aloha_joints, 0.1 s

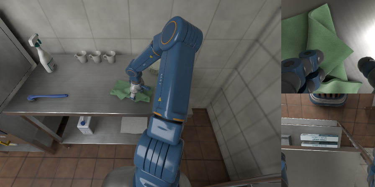R joints -42 35 -15 116 -14 41 -49, 379 11 1100, 0 0 -100, 0 100 0, 115, tips 0 -72 116, 15 70 117, -15 70 117. L joints 65 33 -48 111 66 36 -94, -47 608 971, 6 11 -99, -46 -88 -12, 45, tips 0 53 116, 15 -15 119, -15 -15 119. Torso joints 307. Camera -21 75 1635, -1 62 -79, 100 1 0
[1.141, 0.583, -0.838, 1.937, 1.153, 0.637, -1.637, 0.39, 0.000, 0.053, 0.116, 0.015, -0.015, 0.119, -0.015, -0.015, 0.119, -0.730, 0.608, -0.254, 2.017, -0.245, 0.721, -0.863, 1.00, 0.000, -0.072, 0.116, 0.015, 0.070, 0.117, -0.015, 0.070, 0.117, 0.307]

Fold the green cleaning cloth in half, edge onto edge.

[1.182, 0.587, -0.789, 1.961, 1.228, 0.606, -1.724, 0.38, 0.000, 0.053, 0.116, 0.015, -0.013, 0.119, -0.015, -0.013, 0.119, -0.730, 0.608, -0.254, 2.017, -0.245, 0.721, -0.863, 1.00, 0.000, -0.072, 0.116, 0.015, 0.070, 0.117, -0.015, 0.070, 0.117, 0.307]
